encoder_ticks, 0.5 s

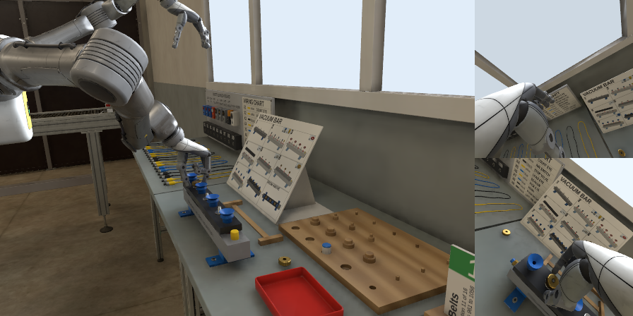R joints 52 81 -88 135 17 -58 95, 519 -309 94, 0 1 -100, 100 -3 0, 21, tips 14 25 134, 16 77 135, 7 47 79, -11 43 71. L joints 110 37 -67 70 -102 90 -123, 674 -30 506, 0 0 -100, -100 0 0, 104, tips 9 10 133, 25 -112 135, 6 -113 135, -11 -113 131. Torso joints 764. Camera 85 -1242 415, 51 82 -24, 84 -54 -5
2635,2975,1042,3581,2241,1383,3134,21,14,25,134,16,77,135,7,47,79,-11,43,71,3304,2464,1287,2846,882,3068,647,104,9,10,133,25,-112,135,6,-113,135,-11,-113,131,764

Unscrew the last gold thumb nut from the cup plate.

2647,2806,1112,3578,2429,907,3572,21,14,26,134,16,76,135,7,47,80,-11,44,72,3300,2464,1285,2854,879,3065,653,104,9,10,133,25,-112,135,6,-113,135,-11,-113,131,770
